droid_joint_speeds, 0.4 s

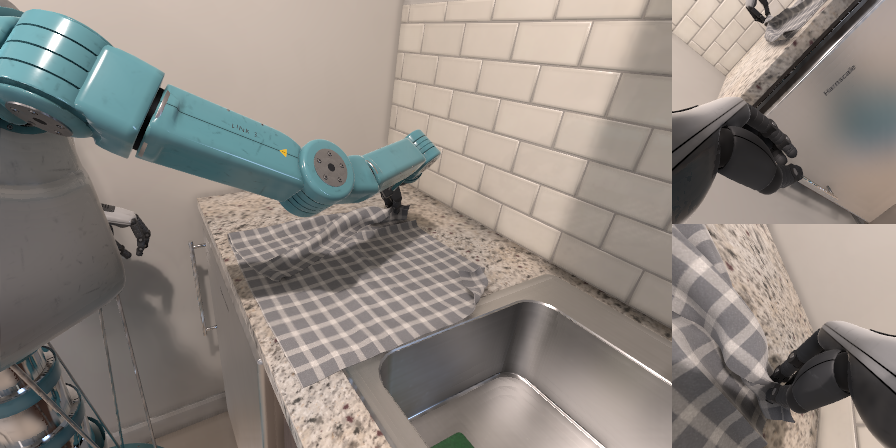R joints 50 44 -12 44 74 -62 -84, 598 -522 953, 31 -20 -93, 68 72 8, 0, tips 15 37 125, 21 49 125, 2 47 125. L joints 1 27 -44 126 13 -56 5, 307 31 861, 12 -13 -98, -66 73 -18, 10, tips 15 -34 124, 21 -59 125, 4 -60 125. Torso joints 376. Camera -243 -619 1324, 85 25 -46, 30 -95 5

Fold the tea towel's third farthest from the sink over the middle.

[-0.04, -0.03, 0.03, -0.10, 0.02, 0.07, -0.10, 1.00, 0.000, 0.000, 0.000, 0.000, 0.000, 0.000, 0.000, 0.000, 0.000, 0.00, 0.00, 0.00, 0.00, 0.00, 0.00, 0.00, 0.90, 0.000, 0.000, 0.000, 0.000, 0.000, 0.000, 0.000, 0.000, 0.000, 0.000]
